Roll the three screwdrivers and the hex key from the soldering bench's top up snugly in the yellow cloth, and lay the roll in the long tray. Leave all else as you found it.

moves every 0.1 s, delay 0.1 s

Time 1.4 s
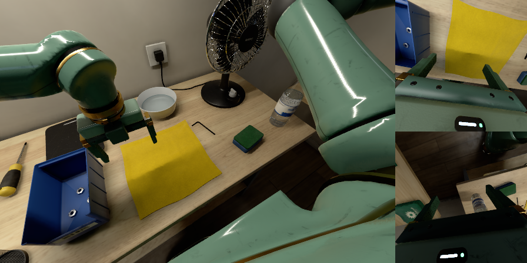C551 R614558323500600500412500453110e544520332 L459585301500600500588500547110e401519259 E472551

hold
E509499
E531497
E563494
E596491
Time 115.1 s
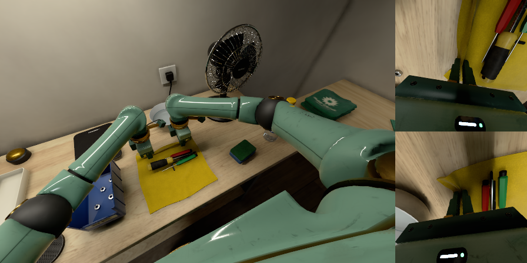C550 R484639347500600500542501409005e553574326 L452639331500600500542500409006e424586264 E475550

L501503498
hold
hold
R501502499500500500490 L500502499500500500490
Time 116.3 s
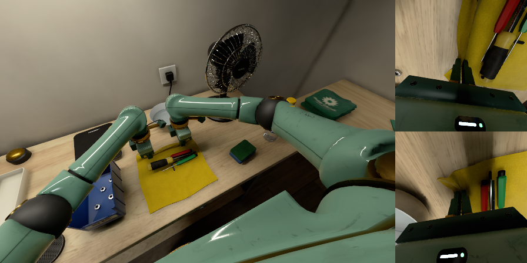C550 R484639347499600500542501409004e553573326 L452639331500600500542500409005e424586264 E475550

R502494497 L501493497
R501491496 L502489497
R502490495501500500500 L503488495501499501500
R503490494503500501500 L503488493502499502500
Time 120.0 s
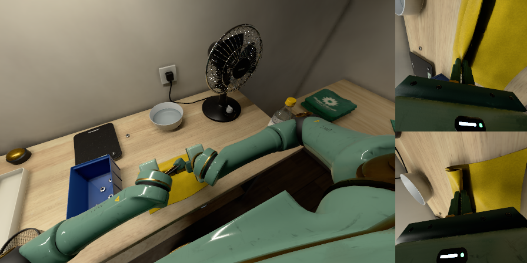C550 R495631322475581554534559427003e577581318 L463629307476581553534558426004e414600243 E475550

hold
L500499499
hold
hold
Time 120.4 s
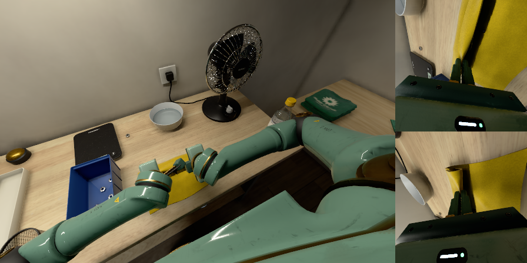C550 R495631322475581554534559427003e577581318 L463629307476581554534559427004e414600243 E475550

R501501499501500500500 L501501499501500501500
R502502498503500501500 L501503498503500502500
R503503497504500502500 L502504497505500503500
R503503496505501503500 L502504497506500503500
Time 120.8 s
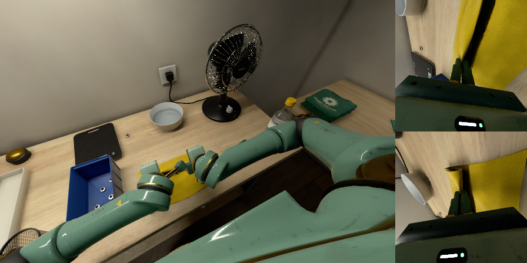C550 R496632321474578556533562429003e578582316 L463630306474578557533563429004e414600243 E475550

R502503496506501503500 L502505497506500503500
R502503496505500502500 L501505497505500502500
R502502497504500501500 L501503498504500502500
R502501497503500501500 L501502498503500502500
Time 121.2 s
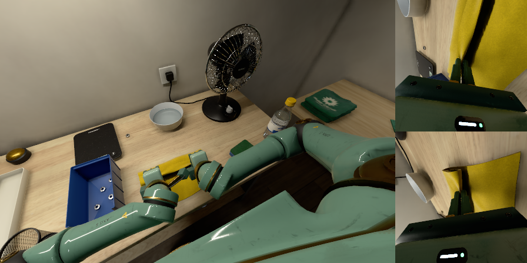C550 R497633320472573562531568434003e578585314 L464632305471572563530569434004e414601241 E475550

L500502499
hold
hold
hold
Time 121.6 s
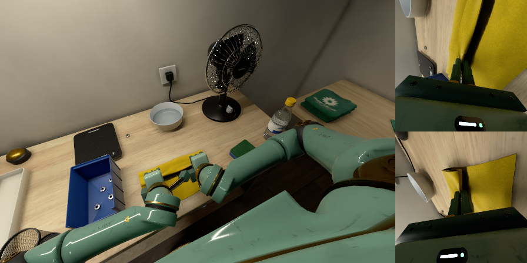C550 R497633319471572563530569434003e579586314 L464633305470571564530570435004e415601241 E475550

hold
R500500499501500500514 L500499499500500499514
R499500499501500501500 L500498498
R500500499 L500498498
